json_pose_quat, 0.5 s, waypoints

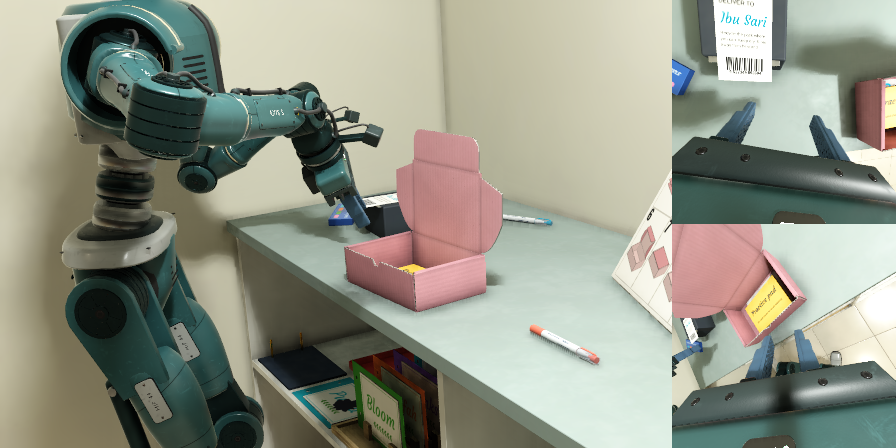R 380 -169 982, 37 41 -83, 9 -91 -41, 30. L 352 268 917, 33 0 -94, 15 -99 6, 76. Base. Camera 377 -1607 1338, -2 97 -25, 100 0 -8
{"right": {"position": [0.380, -0.169, 0.982], "rotation": [0.215, -0.958, -0.004, -0.192], "gripper": 0.030}, "left": {"position": [0.352, 0.268, 0.917], "rotation": [0.016, 0.982, 0.081, 0.169], "gripper": 0.076}, "base": [0.000, 0.000, 0.000]}

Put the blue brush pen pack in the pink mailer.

{"left": {"position": [0.347, 0.381, 0.916], "rotation": [-0.028, 0.928, 0.346, 0.139]}}
